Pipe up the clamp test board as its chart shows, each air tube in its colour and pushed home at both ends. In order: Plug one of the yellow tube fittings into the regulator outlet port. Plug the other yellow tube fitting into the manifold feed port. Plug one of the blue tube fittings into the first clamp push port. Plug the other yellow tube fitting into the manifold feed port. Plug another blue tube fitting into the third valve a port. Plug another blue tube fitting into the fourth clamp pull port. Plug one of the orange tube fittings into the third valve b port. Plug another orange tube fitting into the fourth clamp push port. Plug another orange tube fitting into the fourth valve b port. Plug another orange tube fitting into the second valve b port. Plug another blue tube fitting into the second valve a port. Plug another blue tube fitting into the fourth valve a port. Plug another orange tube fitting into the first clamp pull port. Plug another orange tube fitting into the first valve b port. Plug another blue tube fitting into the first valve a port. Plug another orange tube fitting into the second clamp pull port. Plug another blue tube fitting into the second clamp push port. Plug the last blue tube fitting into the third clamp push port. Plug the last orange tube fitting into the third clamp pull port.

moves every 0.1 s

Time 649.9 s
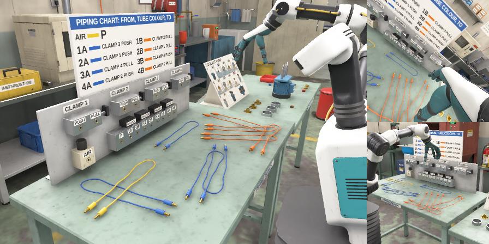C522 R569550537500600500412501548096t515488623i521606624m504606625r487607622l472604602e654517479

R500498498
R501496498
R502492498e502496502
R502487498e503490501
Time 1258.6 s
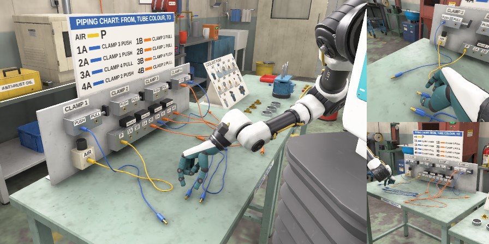C522 R507622427484588456406500534014t515527625i516567625m506544574r490540566l479539559e614566462

R497500498
R497500498
hold
hold
hold
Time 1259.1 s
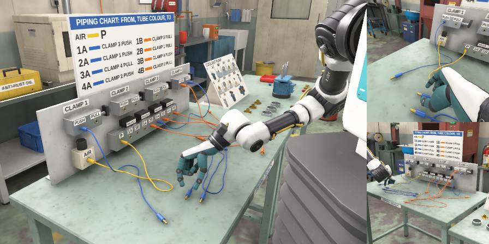C522 R506622426484588456406500534014t515527625i516567625m506544574r490540566l479539559e614567461

R500502500
R500506501
R500508501
R500508501500499500500
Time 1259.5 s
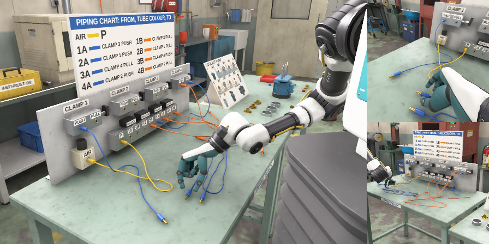C522 R507625427484588456406500534014t515527625i516567625m506544574r490540566l479539559e614568460

R500507501
R500507500
R499506499
R499505499
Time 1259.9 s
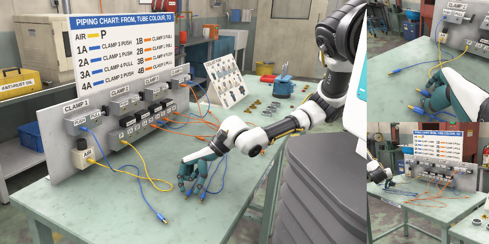C522 R507628428484588455406500533014t515527625i516567625m506544574r490540566l479539559e615570458

R499504499
R500503499
hold
Rt499500500
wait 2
Rt499505500i500495500
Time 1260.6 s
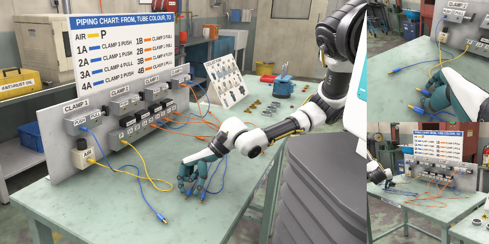C522 R507629427484588455406500533013t516527624i516567625m506544574r490540566l479539559e615570457

hold
Rt499505500i500495500
Rt499506500i500495500
Ri500495500
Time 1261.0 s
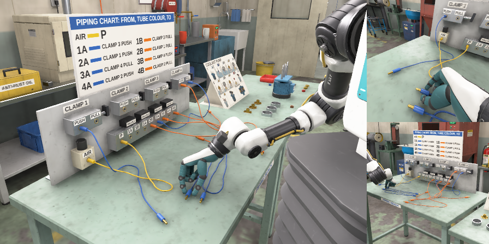C522 R507629427484588455406500533005t517532625i516561626m506544574r490540566l479539559e615570457

Rt498506499i500495500
Rt498507499i500494500
Ri500497500
Rt499504498i501496498
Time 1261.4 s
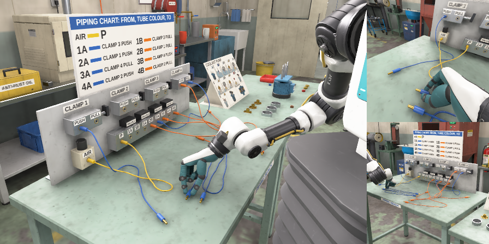C522 R507629427484588455406500533001t516535625i516558626m506544574r490540566l479539559e615570457

Rt500508497i502492496m500500497r500501498l500500498
Rt500512496i502488495r500500497
Rm500500497l501500497
Rm500500497r500500497
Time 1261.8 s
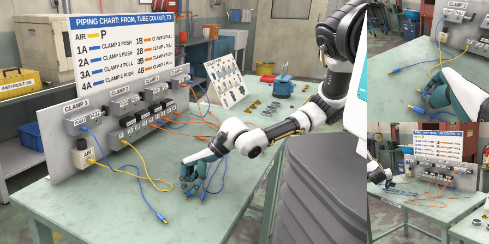C522 R507629427484588455406500533000t517535624i516556625m506544571r490540563l479539557e615570457

Rm500500497r500500497l501501498
Rm500500497r500500497l500500498
hold
Rm500500497r500500497l500500498
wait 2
Rm500500497r500501498l500501498
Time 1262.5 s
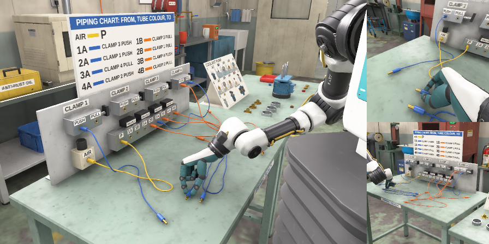C522 R507629427484588455406500533000t517535624i516556625m506544566r490540558l479540553e615570457

hold
hold
R500499499i502490497m500501498r499501499l500501499
R499498499
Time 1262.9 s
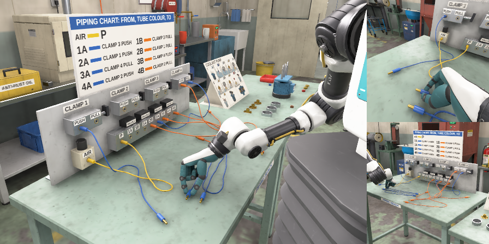C522 R507629427484588455406500534000t516536624i516557625m507545563r490541557l478541551e615570457

R495497497t500510497i501491497r499502499
R490498493500501500500t500506498i500494498
R486499488500503500500t501504499i501495499m500499502r500501501l500500501
R483499485m500499503r500500502l500499502
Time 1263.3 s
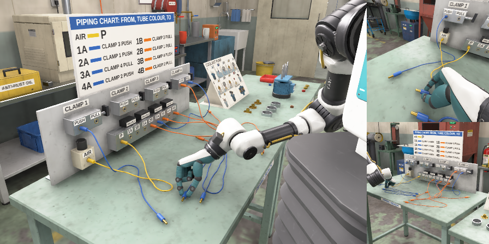C522 R503629425483588456407500536001t516535624i516557626m507545563r490543557l478541551e613575452

R482498482501499500500i501495498m500499503r500499502
R484498482500495499500m500500502r500499502l501499502
R487498482500490500500
R489499483500486500500
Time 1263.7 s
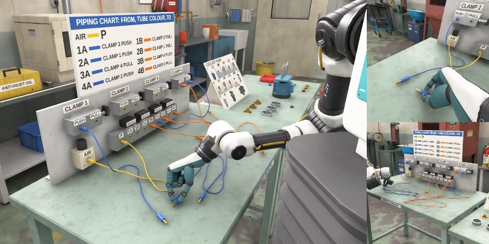C522 R497628417488588455404500527001t516535625i516557625m507544566r490541559l479540554e608583443

R492500483500485500500t501506498m500500501
R495499482500485500500
R497499482500485500500
R498499484500485500500
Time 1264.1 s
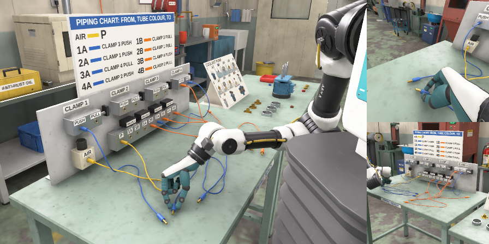C522 R495629410498588453400500505000t517535624i516557625m507544567r490541559l479540554e602585442

R500499485500484500500i501494498
R501498486500484500500t500505499i500495499m500500499
R502498486500485500500
R502498485500485500500t501506498i501494498
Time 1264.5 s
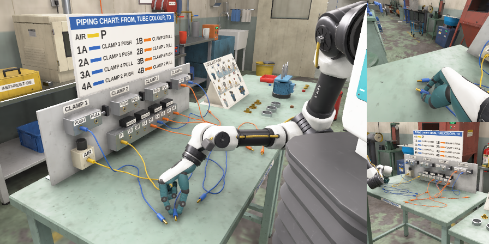C522 R496629405508588454401500483001t517535625i516557626m507544566r490541559l479540554e597585442

R503498484500484500500t501505498i501495498
R504498484500484500500m500500501
R506498483500485500500t500505499
R507498482500485500500
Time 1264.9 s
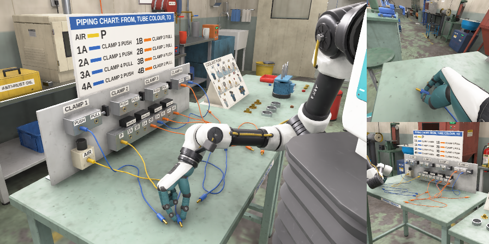C522 R499628398518588457408500462001t517535624i516557625m507544567r490541559l479540554e592587440

R507498483500487499500
R507498484500489499500
R507499487500492500500
R505499490500494500500
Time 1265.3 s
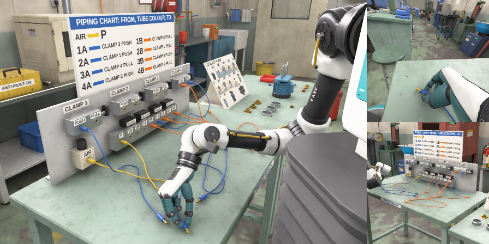C522 R502628393524588460414500449001t517535625i516557625m507544567r490541559l479540554e590589435

R503499494
hold
hold
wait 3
R501499499
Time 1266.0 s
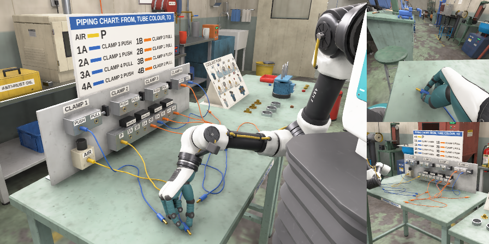C522 R502628392525588460415500448001t517535625i516557625m507544567r490541559l479540554e589590434

hold
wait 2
Rt500503499i500498499
Rt499500500i500499500
Rt500498500i500502500
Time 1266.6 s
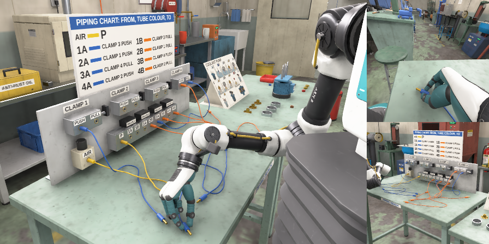C522 R503628392525588460415500448001t517535625i516558625m507544567r490541559l479540554e590590434

Rt500496500i500504500
Rt499492500i499509500m500500502r500500502l500500501
Rr500499504l500500502
Rm500501503r500499505
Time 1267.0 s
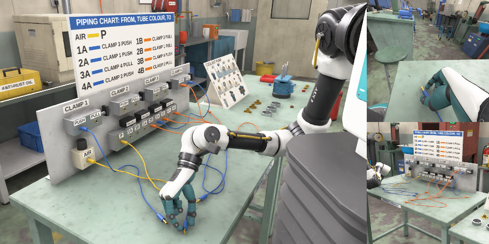C522 R503628392525588460415500448012t517528625i515565625m507544568r490541561l478540555e590590434

Rt499499500m500500502r500499504l500500502
Rm499500502r500500502
Rm499500502r500500502l500500502
R500497499m500500502
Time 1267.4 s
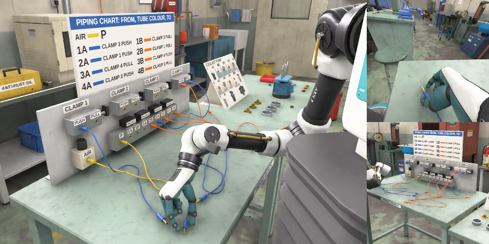C522 R503628392525588460415500448014t516527625i515567625m506544571r490540565l478540557e590590434

R500495499t499500500m500500502l500500502
R499491500m500500502l501499502
R495487502500499500500
R488486506500498500500m500500501
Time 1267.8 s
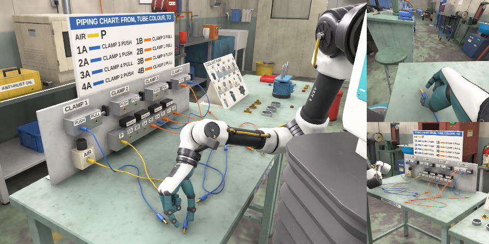C522 R501624393525588460415500447014t515527625i515567625m506544573r490540566l479539559e588589436

R479488509500496500500m500499501
R473492512500495500500
R471496514500495500500
R474499513500496500500
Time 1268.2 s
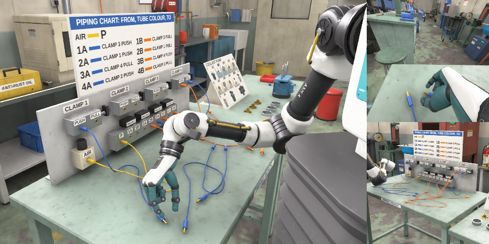C522 R490622399528588462419500441013t515527625i515567625m506543574r490540566l479539559e577587439

R482501508
R490501504
hold
hold
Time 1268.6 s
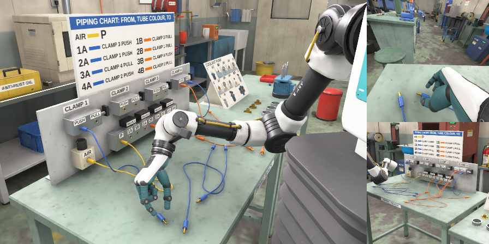C522 R487623400528588462420500440013t515527625i515567625m506543574r490540566l479539559e571586439

hold
hold
R499505501
R498510502
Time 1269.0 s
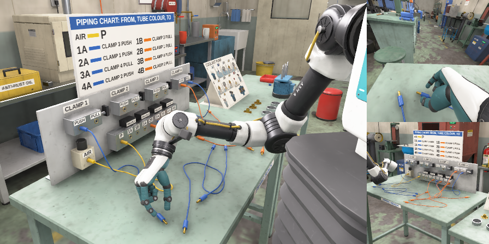C522 R486625401528588462420500440013t515527625i515567625m506543574r490540566l479539559e571586439

R499510501
R500508499
R500506499
R500504499
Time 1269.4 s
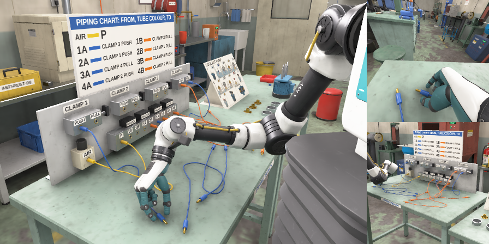C522 R486628401528588462420500441013t515527625i515567625m506543574r490540566l479539559e571587437

R500502500
R501501499
R501501499
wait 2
Rt499506500i500495500
hold
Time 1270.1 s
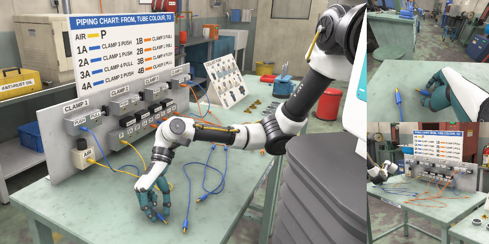C522 R486629401528588462420500441013t516527625i515566625m506543574r490540566l479539559e570587437

Ri500495500
Rt499507499i501495500
Rt499507499i501495500
Ri501495500
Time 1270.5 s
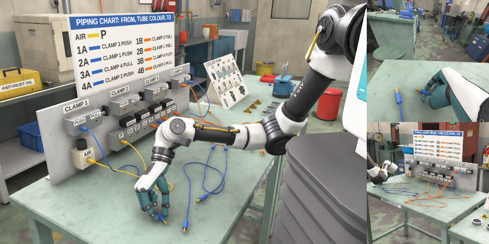C522 R486629401528588462420500441003t516534625i516559626m506543574r490540566l479539559e570587437

Rt498505500i500495500
Rt499503499i500497499
Rt499507497i501493497m500500498r500500498l500500499
Rt500511495i502489495m500500497r500500497l500500497
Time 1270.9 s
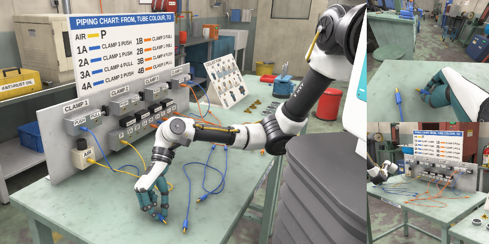C522 R486629401528588462420500441001t516535625i516558626m506543574r490540566l479539559e571587437

Rt500512496m500500497
Rm500500497r500500497l501500497
Rm500500497r500500497l501501498
Rm500500497l501501498
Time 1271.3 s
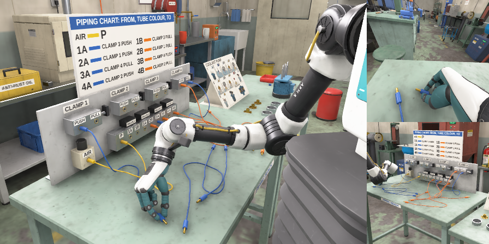C522 R486629401528588462420500441000t517535624i516557625m506544569r490540561l479540555e571587437

Rm500500497r500500497l500500498
hold
Rm500500497r500501497l500500498
hold
Rm500500497r500501498l500501498
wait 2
Rm500501498r500501499l500501499
hold
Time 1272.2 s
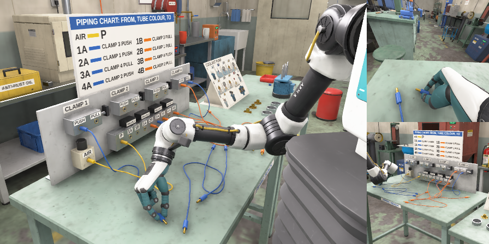C522 R486629401528588462420500441000t517535624i516557625m507544564r490541557l479541552e571587437

hold
R501498499r499501499
R501497499
R500496499t499509497i501492497
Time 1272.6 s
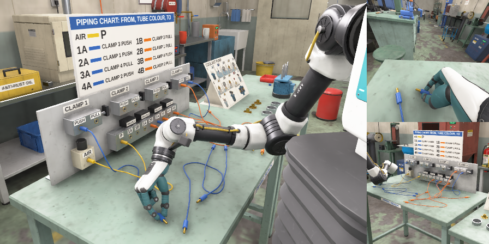C522 R486629401528588462420500441000t516536624i516557625m507545562r490542556l478542551e571587437

R500496500t500506499i501495499m500500501
R500495500t500504499i501496499m500500502r500500501l500500501
R501494499m500499503r500500502l501499502
R501493498r500499503
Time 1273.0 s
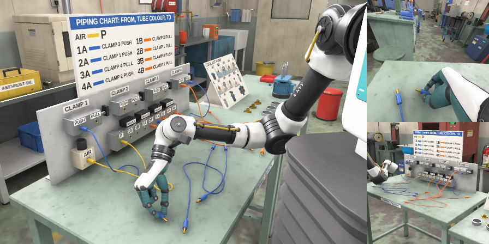C522 R486627401528588462420500441001t515535624i516558625m507544565r490542557l478541552e571586438

R501493498500501500500m500500502l501499502
R504493497500502500500
R508494496500503500500
R513495495500505500500
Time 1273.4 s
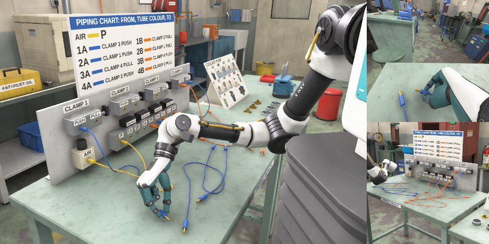C522 R488625400527588461418500443001t515535624i516558625m507544566r490541559l479540554e573587439

R515495494500507500500
R517496493500508500500
R518497492500508500500t502505499m500500501
R518498491500507500500
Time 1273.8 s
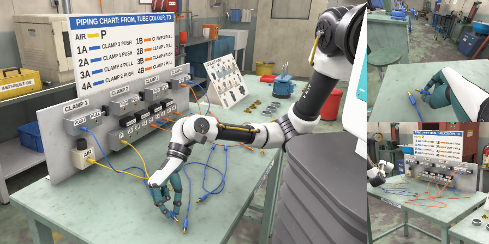C522 R495624398522588459412500453001t516535624i516558625m507544567r490541559l479540554e583587440

R517499492500507500500
R515500493500507500500
R513500494500506500500
R510499494500504500500
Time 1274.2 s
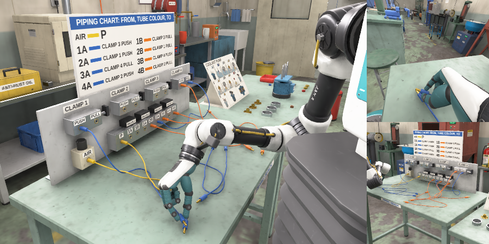C522 R501624395518588457408500461001t517535625i516558625m507544567r490541559l479540554e592588438

R508499495500503500500
hold
hold
R500499499
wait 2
R501500499
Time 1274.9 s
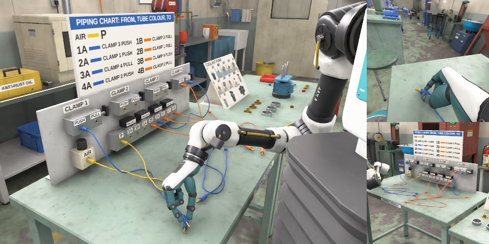C522 R502624394518588456407500463001t517535625i516558625m507544567r490541559l479540554e595588437

R501502499
R501502499
R500502499
R500501499
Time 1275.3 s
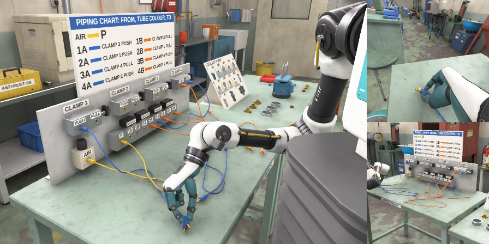C522 R503625394518588456407500463001t517535625i516558625m507544567r490541559l479540554e595588436

R500501499
hold
hold
hold
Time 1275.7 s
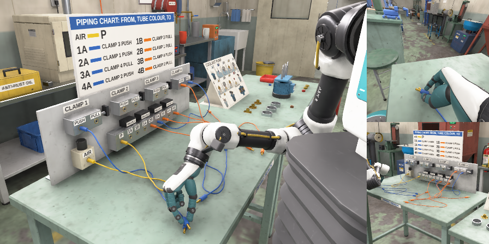C522 R503626394518588456407500463001t517535625i516558625m507544567r490541559l479540554e595588436

Rt500503499i500498499
Rt500501500i500499500
Rt500498500i500502500
hold
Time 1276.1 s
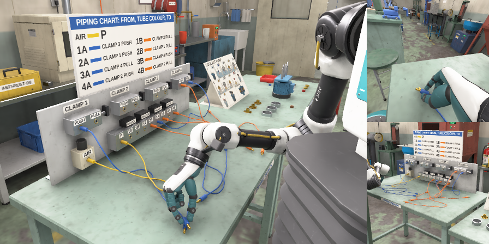C522 R503626394518588456407500463002t517534625i516559626m507544567r490541559l479540554e596588436

hold
Rt500499500
Rm500500501r500500501l500500501
Rt499500500i499501500m500499503r500500502l500500503
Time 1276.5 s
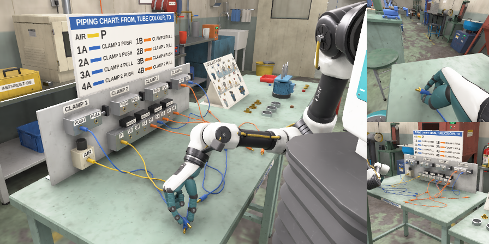C522 R503626394518588456407500463004t516533625i516560625m507544567r490541559l479540554e596588436

R501499499m500499505
R501500499m500499505r500500502l500500503
Rr500500502
R500500499m499500502r500500502l500500502
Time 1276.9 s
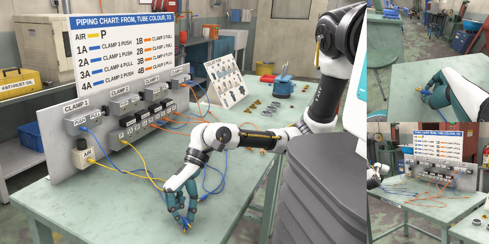C522 R503626394518588456407500463004t516533625i516561625m507543572r490541562l478540557e596588436

R500500499r500500502
R500501499r500500502
Rl501499501
Rr500499501
